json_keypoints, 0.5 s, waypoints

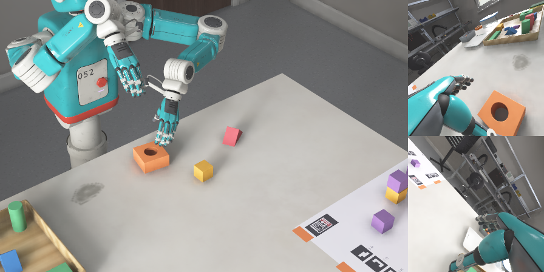R 417 -81 350, 14 2 -99, 98 -14 13, 63, tips 10 -8 81, 14 69 82, 3 70 83, -8 70 80, -19 69 68. L 308 41 100, -21 -38 -90, -87 49 0, 63, tips 10 17 76, 14 -77 78, 3 -78 78, -9 -78 76, -18 -75 63. Camera 1430 -700 1143, -61 49 -62, 62 79 1
{"right": {"points": [400.3, -82.8, 468.6, 375.9, -75.0, 344.2, 457.8, -86.3, 355.4], "thumb": [9.8, -7.6, 81.3], "index": [13.9, 69.4, 82.1], "middle": [2.6, 69.7, 82.7], "ring": [-8.3, 70.1, 80.3], "little": [-18.6, 68.6, 67.6]}, "left": {"points": [333.7, 86.5, 208.0, 271.9, 61.9, 99.8, 344.4, 20.7, 99.9], "thumb": [9.8, 17.0, 76.3], "index": [14.1, -76.8, 77.9], "middle": [2.7, -78.1, 78.1], "ring": [-8.6, -78.0, 76.0], "little": [-18.5, -74.9, 63.1]}}

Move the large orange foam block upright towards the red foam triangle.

{"right": {"points": [400.1, -82.4, 468.7, 375.7, -74.7, 344.2, 457.6, -86.0, 355.4]}, "left": {"points": [317.7, 134.8, 170.0, 261.4, 61.0, 83.2, 343.4, 45.7, 83.1], "thumb": [9.8, 15.4, 77.1], "index": [13.6, -77.1, 77.4], "middle": [2.7, -77.9, 78.1], "ring": [-8.6, -77.8, 76.0], "little": [-18.5, -76.9, 62.0]}}
